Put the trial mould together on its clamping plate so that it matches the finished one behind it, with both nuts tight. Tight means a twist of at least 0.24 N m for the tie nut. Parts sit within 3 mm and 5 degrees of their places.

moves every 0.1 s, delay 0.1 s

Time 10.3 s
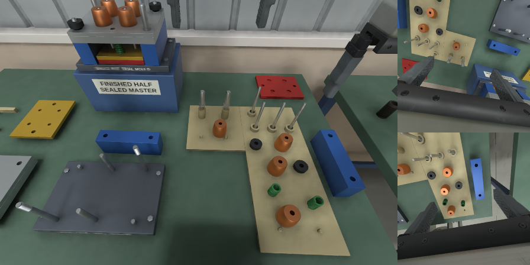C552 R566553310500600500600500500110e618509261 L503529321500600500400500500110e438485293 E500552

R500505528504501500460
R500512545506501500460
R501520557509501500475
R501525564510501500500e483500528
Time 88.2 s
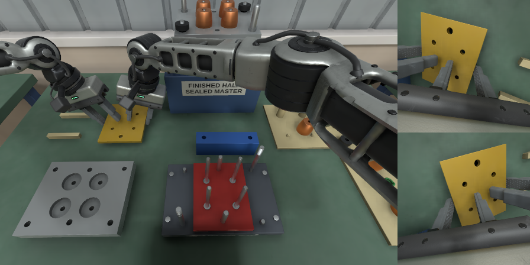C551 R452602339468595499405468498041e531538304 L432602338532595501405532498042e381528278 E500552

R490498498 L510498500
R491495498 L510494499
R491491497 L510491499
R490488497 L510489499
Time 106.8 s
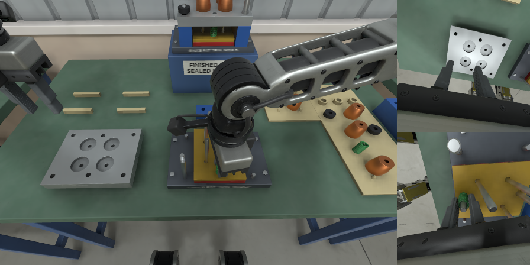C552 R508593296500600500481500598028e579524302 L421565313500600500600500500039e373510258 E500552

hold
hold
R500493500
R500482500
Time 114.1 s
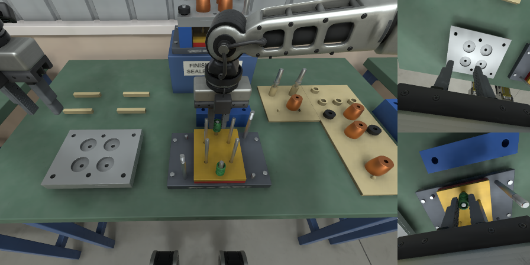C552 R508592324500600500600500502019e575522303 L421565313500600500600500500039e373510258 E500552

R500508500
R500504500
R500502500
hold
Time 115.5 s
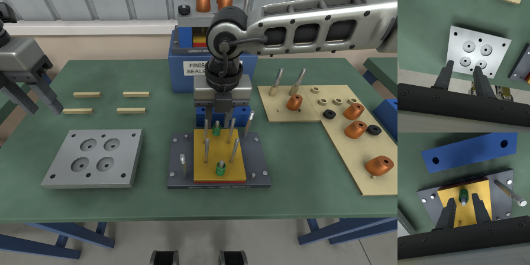C552 R508584324500600500600500502032e576517302 L421565313500600500600500500039e373510258 E500552

R527466502
R544481504e537491481
R556494505e544499476
R562503505e546506472
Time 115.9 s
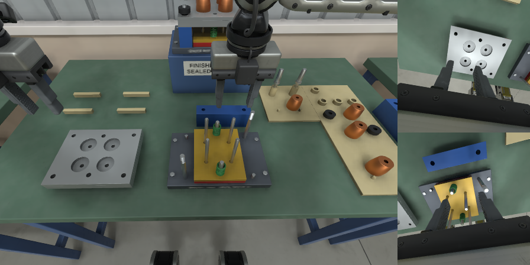C552 R522571325500600500600500502056e591513295 L421566313500600500600500500039e373510258 E500552

R564506505e542509470
R564506505e539509467
R563506505e534509467
R563507505
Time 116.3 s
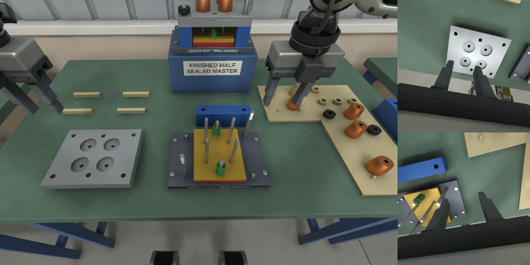C552 R550574327500600500600500502056e608517280 L421565313500600500600500500039e373510258 E500552

R563508505
R563508505
R563508506
R563508506500500500500
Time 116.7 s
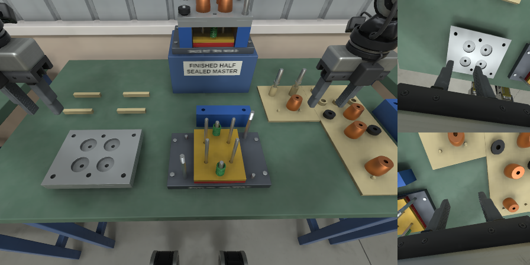C552 R577577329500600500600500502056e617522267 L421566313500600500600500500039e373510258 E500552

R562508505
R562509505
R563509505e504502491
R563510506e502501495
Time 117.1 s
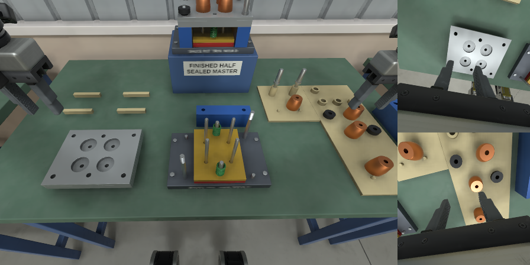C552 R605581332499600500600501502056e621524261 L421566313500600500600500500039e373510258 E500552

R562510506e499502502
R558511505e497502508
R552511505
R541510504
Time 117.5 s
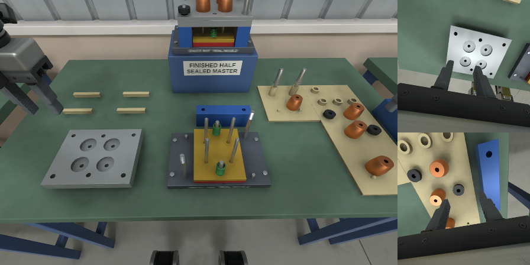C552 R632585334499600500600501502056e620525264 L421565313500600500600500500039e373510258 E500552

R526509504
R512505503
R504502501
hold
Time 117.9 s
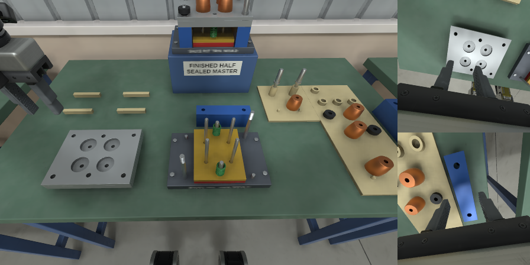C552 R642589334499600500600501502056e618527267 L421566313500600500600500500039e373510258 E500552

hold
hold
R500500501
R500500502
hold
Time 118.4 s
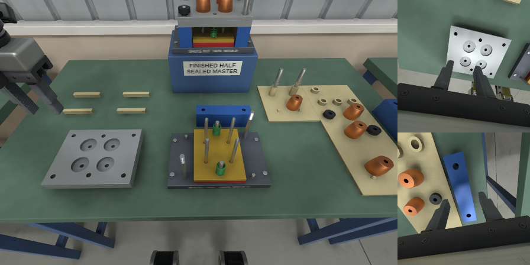C552 R642589335500600500600500502056e618527267 L421566313500600500600500500039e373510258 E500552

hold
hold
R499507499
R499515499
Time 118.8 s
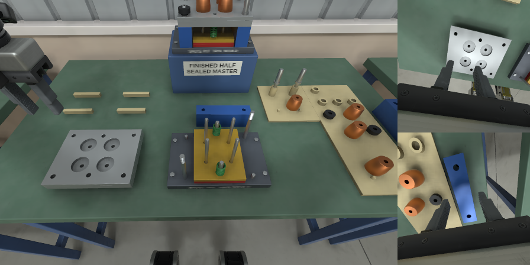C552 R642589335500600500600500502056e618527267 L421566313500600500600500500039e373510258 E500552

R500520499
R500521500
R500518500
R500512500
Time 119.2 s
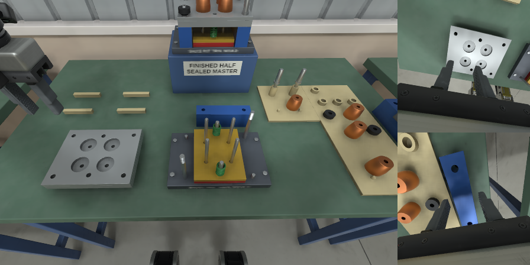C552 R641598335500600500600500502056e617530268 L421566313500600500600500500039e373510258 E500552

R500506500
R500503500500500500460
R500501500500500500460
R500500500500500500460
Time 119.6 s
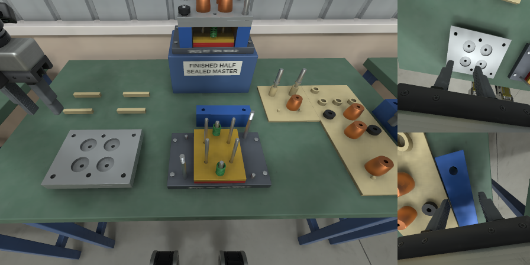C552 R641600335500600500600500502039e617531269 L421566313500600500600500500039e373510258 E500552

R500499500500500500490
R500497500500500500490
R500487500500500500490
R496473500
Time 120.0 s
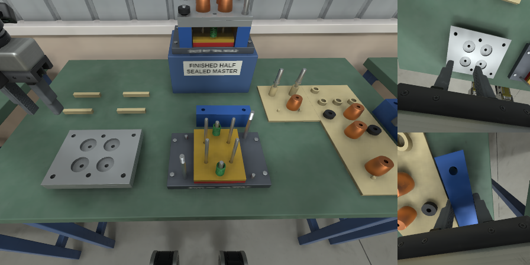C552 R641599334500600499600500502036e617530268 L421565313500600500600500500039e373510258 E500552

R479464497
R460462492
R445468488
R438474486
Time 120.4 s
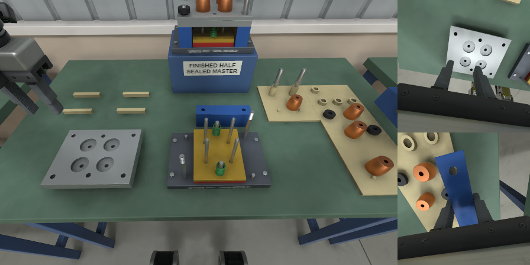C552 R626585332500600500600500502036e621526260 L421565313500600500600500500039e373510258 E500552

R435479486
R435481486e501494495
R434482486e499491501
R434482486
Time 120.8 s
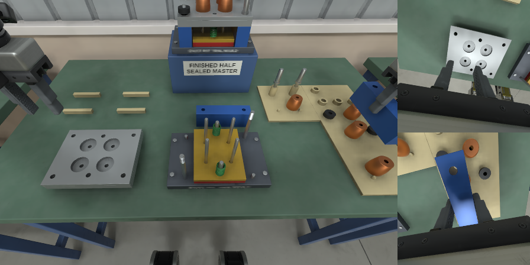C552 R598577325500600500600500502036e622523257 L421565313500600500600500500039e373510258 E500552

R434483486
R433484486
R433484486
R433485486e482486531
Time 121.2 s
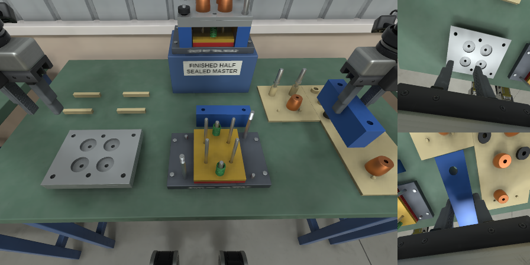C552 R570571319500600500600500502036e618520266 L421565313500600500600500500039e373510258 E500552

R433486486e477483534
R433487486e472481536
R435488486
R440490487
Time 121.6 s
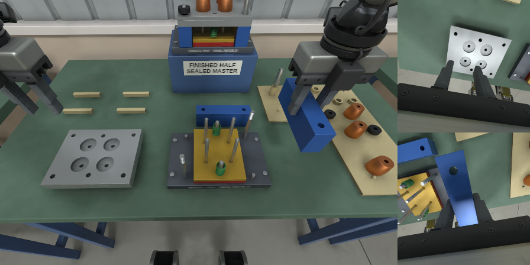C552 R542567313500600500600500502036e606513281 L421565313500600500600500500039e373510258 E500552

R455495489
R470499493
R485502497
R495502499
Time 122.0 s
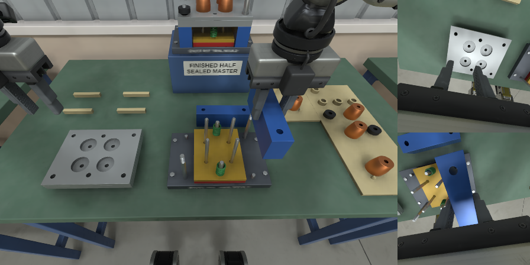C552 R528567310500600500600500502036e597510289 L421565313500600500600500500039e373510258 E500552

R499500500
hold
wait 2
R500501499
R500503498
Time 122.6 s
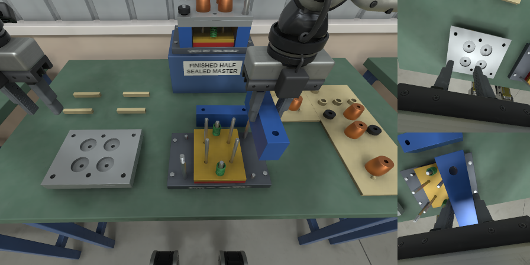C552 R528567310500600500600500502036e597511289 L421565313500600500600500500039e373510258 E500552

R500503498
R500501499
R500501500
R500501500
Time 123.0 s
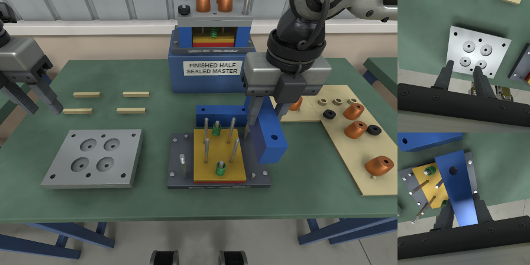C552 R528570309500600500600500502036e597512289 L421565313500600500600500500039e373510258 E500552

R500500500
hold
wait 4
R500497499
hold
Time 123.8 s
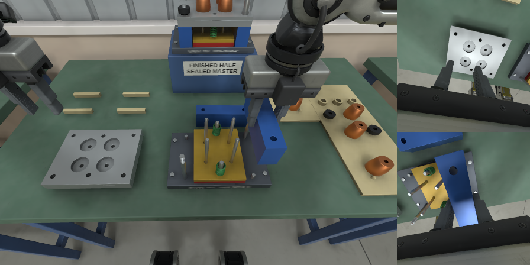C552 R528571309500600500600500502036e597512289 L421565313500600500600500500039e373510258 E500552

hold
hold
R500500499
R500504499
R500508499
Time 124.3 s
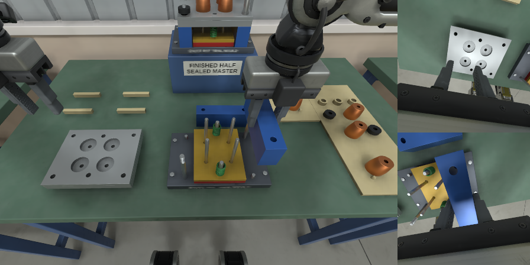C552 R528572309500600500600500502036e597513289 L421565313500600500600500500039e373510258 E500552

R499509499
R498506499
R498502500
R500500501
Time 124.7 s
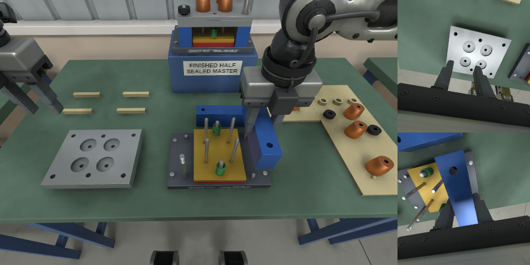C552 R527575309500600500600500501036e597514290 L421565313500600500600500500039e373510258 E500552

R502499501
R502498499
R501498496
R498498498
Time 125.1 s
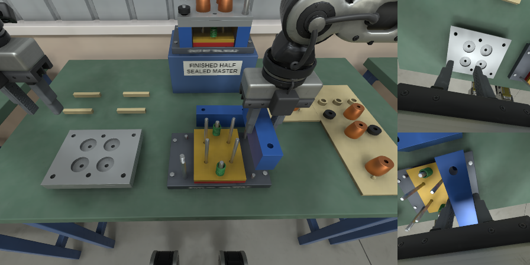C552 R528576309499600500600501502036e598515290 L421566313500600500600500500039e373510258 E500552

R497497499
R499497500
R502498501
R501499500
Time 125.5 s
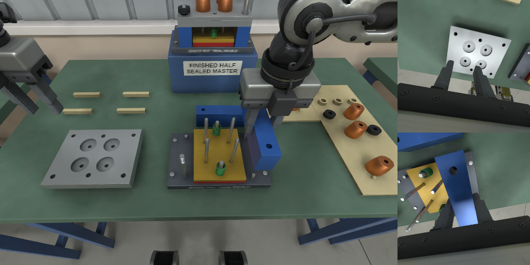C552 R528576310500600500600500502036e597515290 L421565313500600500600500500039e373510258 E500552

R500499499
hold
R499498499
hold
hold
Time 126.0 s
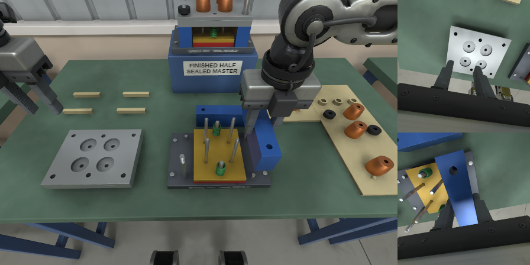C552 R528577309500600500600500502036e597515290 L421565313500600500600500500039e373510258 E500552

R500501499e499498500
R500506500e498500501
R500513500e498504502
R500518500
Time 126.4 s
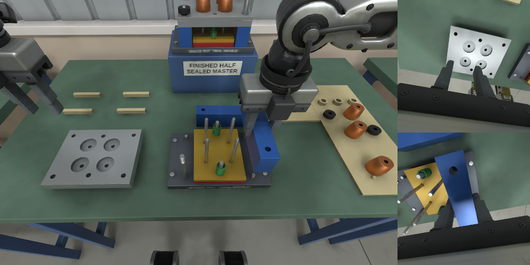C552 R528580309500600500600500502036e597516291 L421566313500600500600500500039e373510258 E500552

R500519499
R500519499
R500515500
R500510499
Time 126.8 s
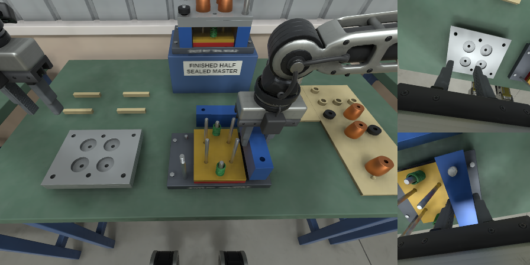C552 R528590309500600500600500502036e596520292 L421566313500600500600500500039e373510258 E500552

R500505500
R500503500
R500501500
R500500499
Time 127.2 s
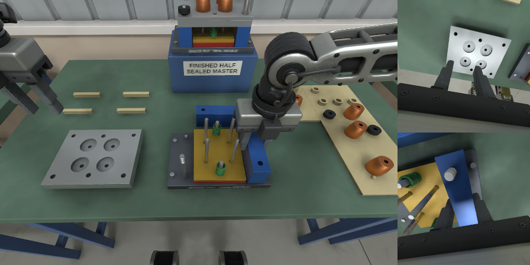C552 R528592309500600500600500502036e596522292 L421566313500600500600500500039e373510258 E500552

R500502499
R500504500
R500504500
R500502500
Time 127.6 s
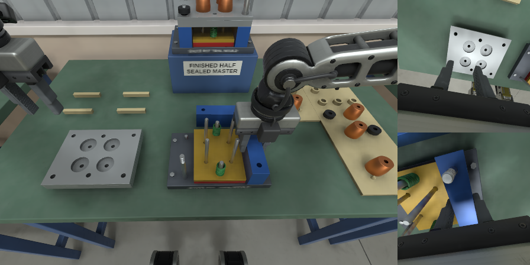C552 R528595309500600500600500502036e596523292 L421566313500600500600500500039e373510258 E500552

R500500499
hold
hold
R500500500500500500512
hold
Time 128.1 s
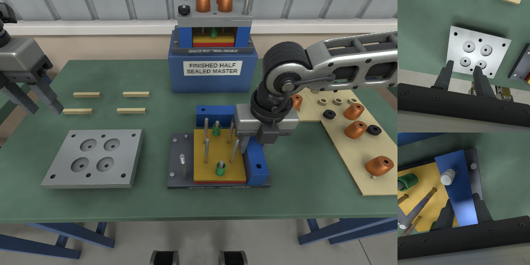C552 R528595309500600500600500502041e596523293 L421566313500600500600500500039e373510258 E500552

hold
hold
R500494499
R500482499
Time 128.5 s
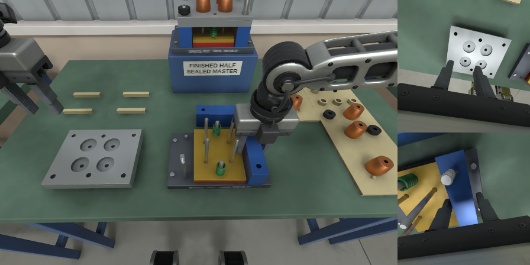C552 R528594309500600500600500502048e596523292 L421566313500600500600500500039e373510258 E500552

R500467500
R500454500e502476494
R498454505500491500508
R495464513500474500500
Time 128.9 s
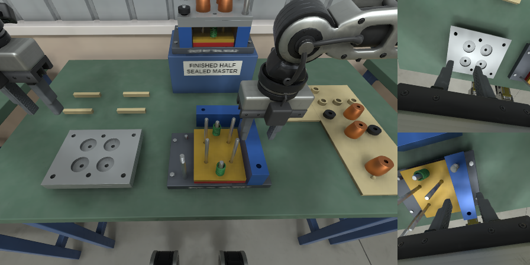C552 R528577310500600500600500507055e597514291 L421565313500600500600500500039e373510259 E500552

R491478520500460499500
R489489525500452499500
R488497528500449500500
R488501530500449500500e482503512
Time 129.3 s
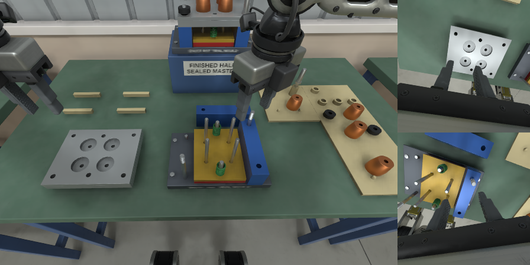C552 R523570321500600500573500568056e591514295 L421565313500600500600500500039e374510258 E500552

R486505532500449500500
R484510536500448500500
R484521537500457500500
R485534535501474500500
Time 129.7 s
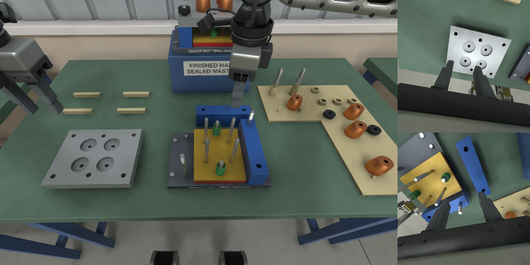C552 R516575336500600499510501600056e579519301 L421565313500600500600500500039e373510258 E500552

R489537526501488501500
R495530513
R499518504
R500508500
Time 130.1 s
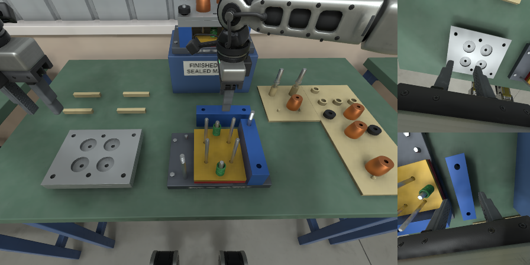C552 R513588343500600499499501600056e574526304 L421565313500600500600500500039e373510258 E500552

R500502500
hold
hold
R501507500
R501515500500501500500
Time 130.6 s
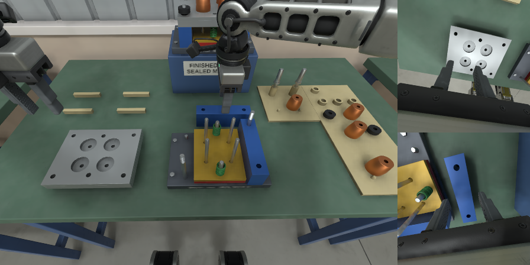C552 R513589343500600500499500600056e574526304 L421565313500600500600500500039e373510258 E500552

R501521499
R500522499
R500518500
R500512500
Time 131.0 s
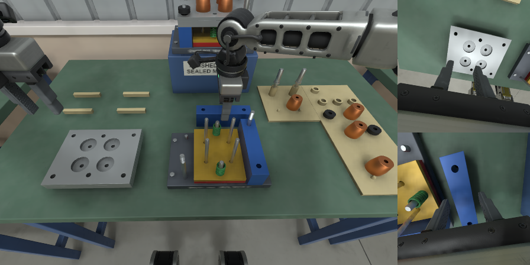C552 R514597342500600500500500600056e574531304 L421565313500600500600500500039e373510258 E500552

R500507500
R500503500500500500460
R500500500500500500460
R500500500500500500460
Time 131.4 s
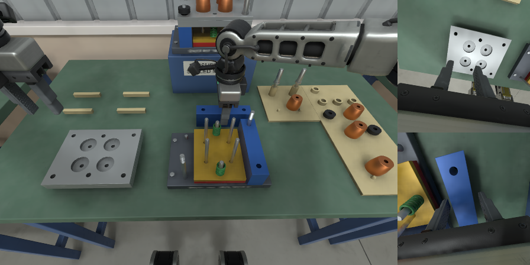C552 R514600343500600500500500600035e573532304 L421565313500600500600500500039e373510258 E500552

R500500500500500500490
R500498500500500500490
R500487500500500500490
R500472500
R499452501
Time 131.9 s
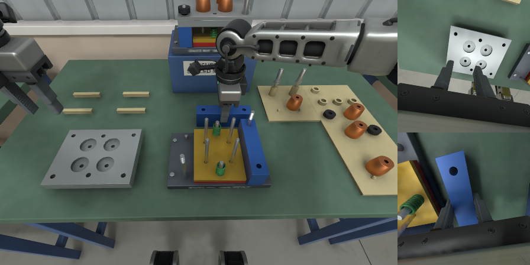C552 R514597342500600499500501600036e574529304 L421565312500600500600500500039e373510258 E500552

R499438499500502500500
R495436494501513500500e499465497
R490442487501525500500
R484458480500536500500
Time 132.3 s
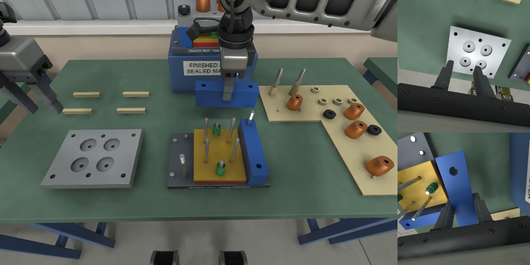C552 R513573341500600500514500599036e574516303 L421565313500600500600500500039e373510258 E500552

R481472477500544500500
R479483474500547500500
R478488472500548500500
R477493470500548500500
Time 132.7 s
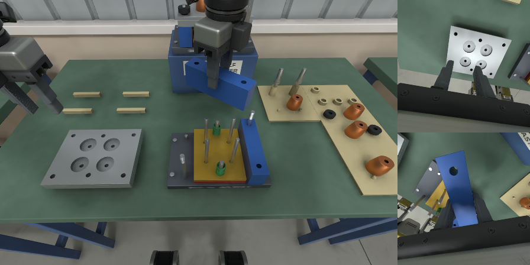C552 R504562330500600500572500570036e570509302 L421565313500600500600500500039e373510258 E500552

R475496468500547500500e486485499
R472500464500541500500e482485499
R471504463500532500500e479489500
R478508472499518500500e484496501
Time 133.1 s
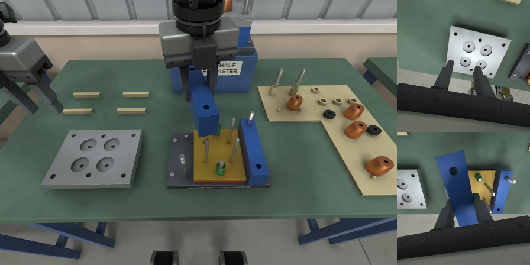C552 R493563315500600501599500511036e562504302 L421565313500600500600500500039e373510258 E500552

R487510484e490501502
R495507493
R499503498
R500500500
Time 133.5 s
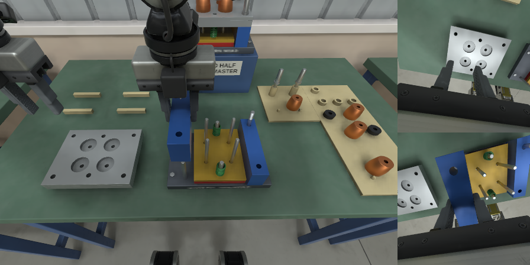C552 R488567309500600500600500501036e559505303 L421566313500600500600500500039e373510258 E500552

hold
hold
R500500501
R501502501
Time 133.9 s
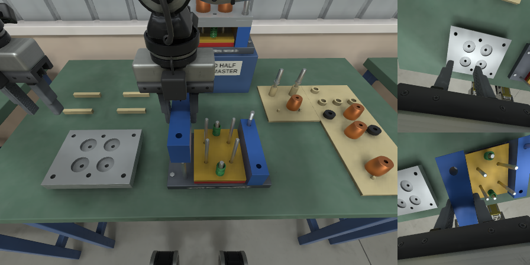C552 R488568309500600500600500502036e559505303 L421566313500600500600500500039e373510258 E500552

R501502500
R500501500
R500501500
R500501500
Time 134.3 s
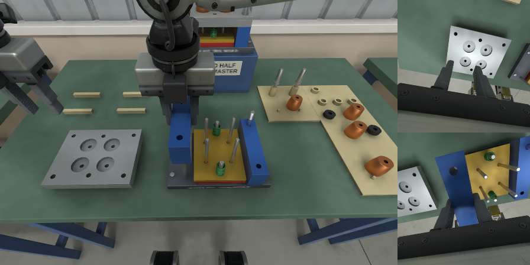C552 R488570309500600500600500502036e559506303 L421566313500600500600500500039e373510258 E500552

R500500499
R500499500501500500500
hold
hold
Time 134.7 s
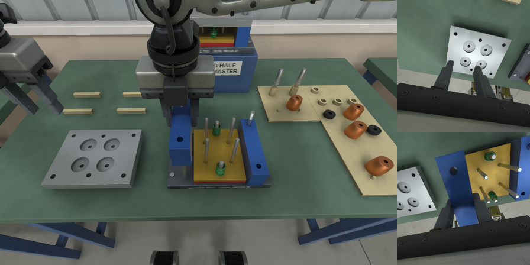C552 R488571309500600500600500502036e559506303 L421566313500600500600500500039e373510258 E500552

R500500500
R500504500
R500508500
R500509500
R499506501
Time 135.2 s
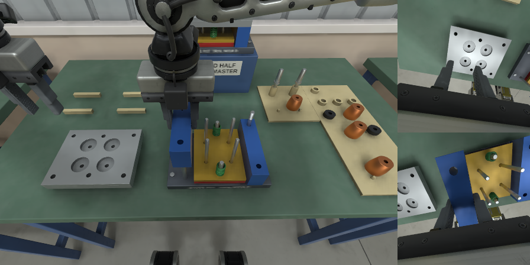C552 R488574309500600500600500502036e559508304 L421566313500600500600500500039e373510258 E500552

R498502501
R500500502
R502499502501500501500
R502498500
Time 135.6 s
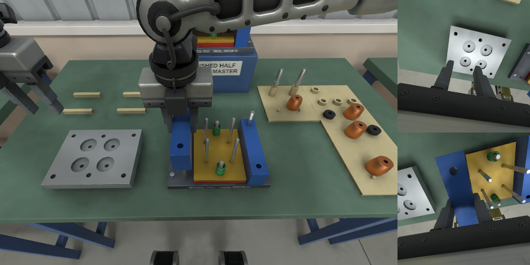C552 R488576309500600499600500502036e559509304 L421566313500600500600500500039e373510258 E500552

R501498499
R499498499
R497498501
R499497502
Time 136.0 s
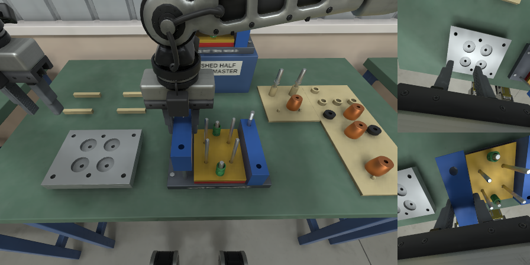C552 R488576309500600500600500502036e559509304 L421566313500600500600500500039e373510258 E500552

R502498502
hold
R500499501
hold
